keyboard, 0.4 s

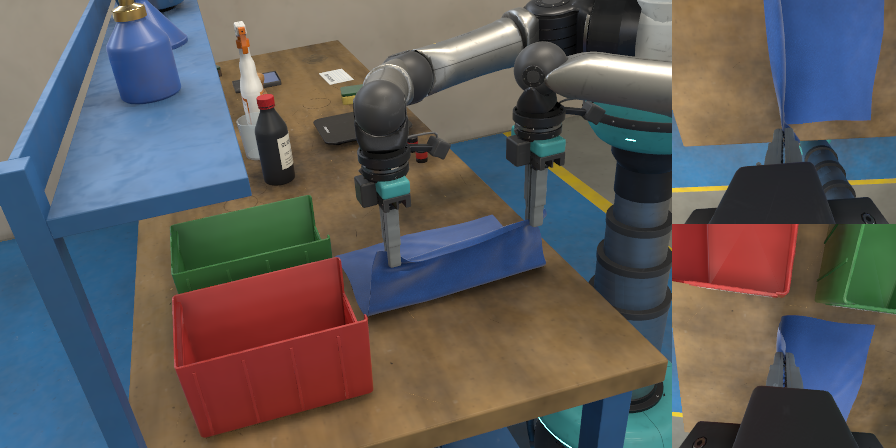R 20 523 773, 0 100 0, -28 0 96, 2. L 239 518 834, 0 100 0, -27 0 96, 2. Camera 622, -6 51 86, 99 12 0

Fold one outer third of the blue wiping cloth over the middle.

R> a1 r1 x1 L> d2 r1 w1
